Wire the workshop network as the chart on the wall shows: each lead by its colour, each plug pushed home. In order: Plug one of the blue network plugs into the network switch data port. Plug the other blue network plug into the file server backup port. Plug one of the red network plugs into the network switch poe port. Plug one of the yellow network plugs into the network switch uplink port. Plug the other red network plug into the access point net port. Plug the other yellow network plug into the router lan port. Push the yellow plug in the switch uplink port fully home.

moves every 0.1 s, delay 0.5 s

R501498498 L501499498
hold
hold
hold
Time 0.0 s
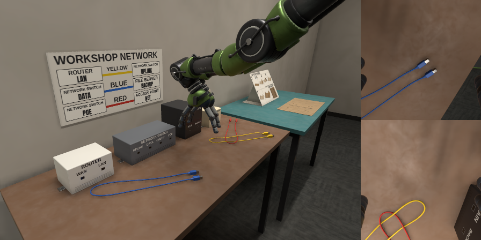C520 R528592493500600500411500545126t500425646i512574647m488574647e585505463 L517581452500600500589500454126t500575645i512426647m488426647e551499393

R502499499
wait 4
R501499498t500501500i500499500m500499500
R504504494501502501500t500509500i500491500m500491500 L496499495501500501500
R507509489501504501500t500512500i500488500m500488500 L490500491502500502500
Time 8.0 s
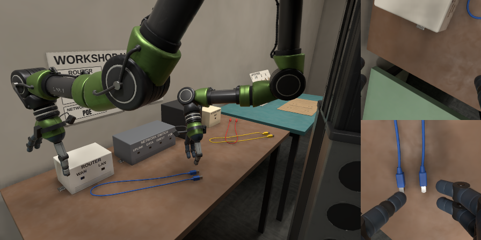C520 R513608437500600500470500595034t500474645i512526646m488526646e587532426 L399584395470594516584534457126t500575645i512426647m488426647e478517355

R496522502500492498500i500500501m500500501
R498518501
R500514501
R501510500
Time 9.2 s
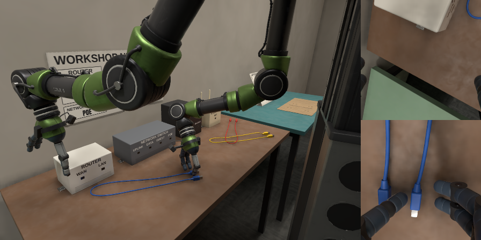C520 R510622439505600501455502589031t500475645i512524647m488524647e575532430 L399584395470594516584534457126t500575645i512426647m488426647e478517355

R499497504
R499496504
R499496504
R499496504
R500497504
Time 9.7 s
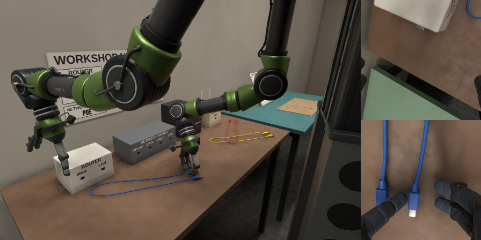C520 R510622440505600501455502589031t500475645i512524647m488524647e575532430 L399584395470594516584534457126t500575645i512426647m488426647e478517355

R500497504
R500498505
R500498505
R500498505
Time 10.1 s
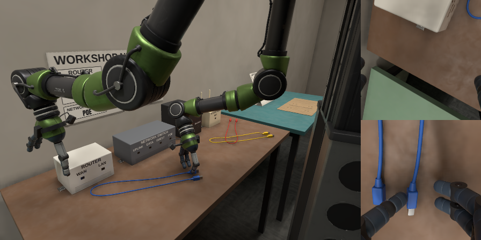C520 R509621441505600501455502589031t500475645i512524647m488524647e574533430 L399584395470594516584534457126t500575645i512426647m488426647e478517355

R500498504
hold
hold
hold
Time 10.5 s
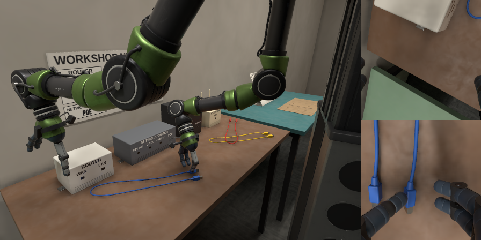C520 R509620443505600501455502589031t500475645i512524647m488524647e574533430 L399584395470594516584534457126t500575645i512426647m488426647e478517355

R501500501
R500500501
R500501502
R499501503
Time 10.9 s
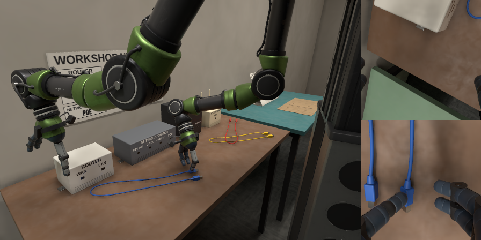C520 R509620444505600501455502589031t500475645i512524647m488524647e573533431 L399584395470594516584534457126t500575645i512426647m488426647e478517355

R500501504
R500501504
R500501503
hold
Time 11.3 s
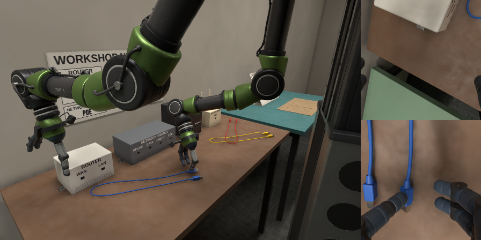C520 R508620444505600501455502589031t500475645i512524647m488524647e573532431 L399584395470594516584534457126t500575645i512426647m488426647e478517355

R500500501
R500500501501500500500t500499501
hold
hold
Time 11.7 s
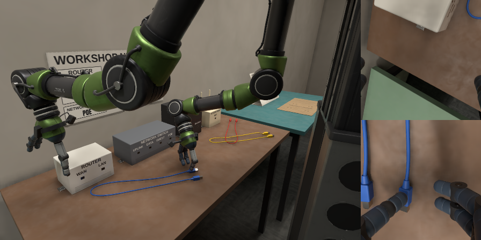C520 R508620445505600501455502589031t500475645i512524647m488524647e572532431 L399584395470594516584534457126t500575645i512426647m488426647e478517355

hold
R501500499
R501499499
R502499497
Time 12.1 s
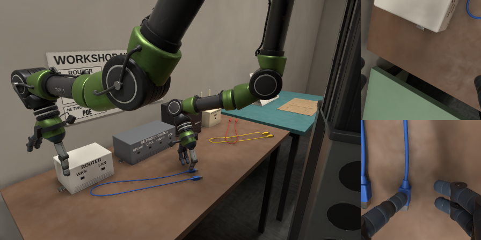C520 R508620446505600501455501589032t500475645i512524647m488524647e572532431 L399584395470594516584534457126t500575645i512426647m488426647e478517355

R503499494
R504499491
R504499489
R504500489
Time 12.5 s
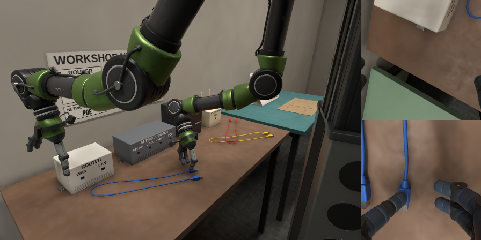C520 R508620446505600501455501589032t500475646i512524647m488524647e572532431 L399584395470594516584534457126t500575645i512426647m488426647e478517355

R504500490
hold
hold
hold
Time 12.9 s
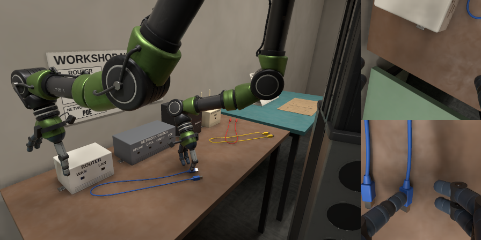C520 R509620444505600501455501589032t500474646i512524647m488524647e574533431 L399584395470594516584534457126t500575645i512426647m488426647e478517355

hold
hold
R502500497
R503501495
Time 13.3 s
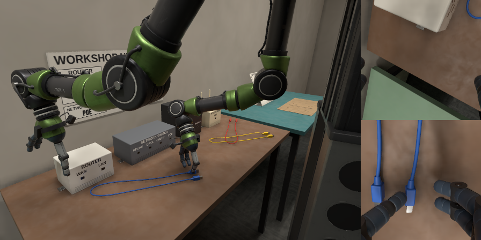C520 R509620441505600502455501589032t500474646i512524647m488524647e575532430 L399584395470594516584534457126t500575645i512426647m488426647e478517355

R503502493
R503502492
R503504494
R502506497
R501506500
R500504502
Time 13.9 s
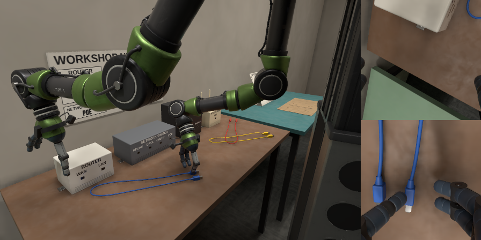C520 R510620440505600501455501589032t500474646i512524647m488524647e575532430 L399584395470594516584534457126t500575645i512426647m488426647e478517355

R500500504
R499498505
R499496506
R499495506
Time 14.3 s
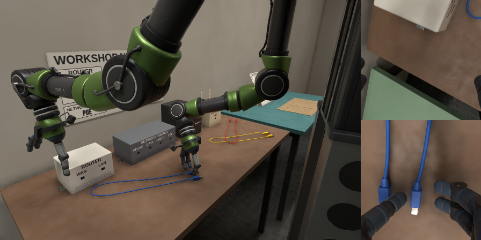C520 R510622439505600502455501589032t500474646i512524647m488524647e576532430 L399584395470594516584534457126t500575645i512426647m488426647e478517355

R499495505
R498496505
R498497505
R499497506
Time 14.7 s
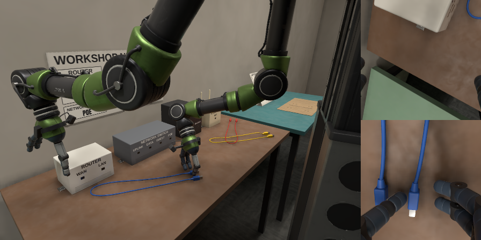C520 R510622440505600501455501589032t500474646i512524647m488524647e575532430 L399584395470594516584534457126t500575645i512426647m488426647e478517355

R500498506
R500498506
R499498506
R499499507
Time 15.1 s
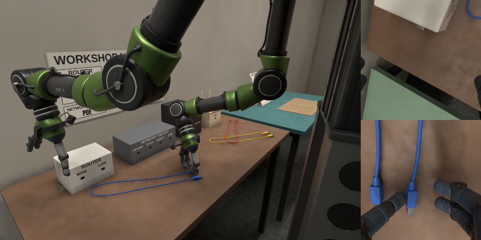C520 R509621442505600501455501589032t500474646i512524647m488524647e574533430 L399584395470594516584534457126t500575645i512426647m488426647e478517355

R498499507
R499499507
R499499506t500501500
R500500505
